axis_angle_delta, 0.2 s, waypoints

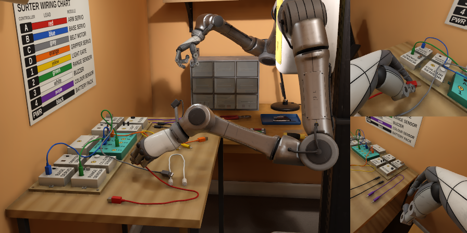R 498 -345 201, -12 32 -94, 94 34 0, 10, tips 17 32 122, 18 70 123, 6 47 80, -11 44 71. L 547 377 54, 57 -41 -71, -58 -81 0, 0, tips 17 -42 133, 17 -64 136, 7 -48 68, -11 -46 60. Base. Camera 206 1549 545, 18 -94 -28, -98 -18 -4

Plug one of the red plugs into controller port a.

right position: 0.0 0.0 0.0; rotation: -0.84 -0.54 0.00 0.2; gripper: 1.0; thumb: 0.0 0.1 -0.1; index: 0.0 -0.1 -0.1; middle: 0.0 0.1 0.0; ring: 0.0 0.0 0.0
left position: 1.0 -0.7 3.5; rotation: 0.57 0.62 -0.54 14.8; thumb: 0.5 -4.1 -2.4; index: 0.9 4.4 -2.8; middle: 0.0 0.0 0.0; ring: 0.0 0.1 0.1
base: 0.0 0.0 0.0
